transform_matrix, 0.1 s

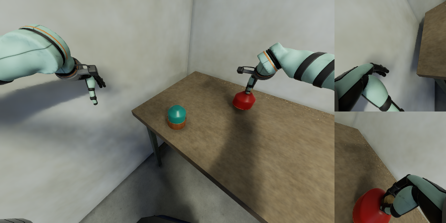R 715 -255 117, 0 0 -100, 92 -38 0, 12, tips 13 23 104, 18 47 105, 3 50 105. L 480 353 201, 0 0 -100, -93 -38 0, 81, tips 13 17 100, 18 -95 101, 3 -96 102. Base. Head 12 32. Camera 192 20 435, 69 18 -70, 20 -98 -4
right matrix: 0.383 0.924 0.000 0.715 0.924 -0.383 -0.003 -0.255 -0.003 0.001 -1.000 0.117; gripper: 0.012; thumb: 0.013 0.023 0.104; index: 0.018 0.047 0.105; middle: 0.003 0.050 0.105
left matrix: 0.380 -0.925 0.000 0.480 -0.925 -0.380 0.000 0.353 0.000 0.000 -1.000 0.201; gripper: 0.081; thumb: 0.013 0.017 0.100; index: 0.018 -0.095 0.101; middle: 0.003 -0.096 0.102
base: 0.000 0.000 0.000
head: 0.211 0.563

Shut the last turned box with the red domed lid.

right matrix: 0.383 0.924 -0.002 0.716 0.924 -0.383 -0.002 -0.255 -0.003 -0.001 -1.000 0.116; gripper: 0.000; thumb: 0.013 0.035 0.101; index: 0.017 0.040 0.103; middle: 0.004 0.044 0.103
left matrix: 0.380 -0.925 -0.001 0.481 -0.925 -0.380 0.001 0.352 -0.001 0.001 -1.000 0.200; index: 0.018 -0.096 0.100; middle: 0.003 -0.095 0.103
head: 0.212 0.564
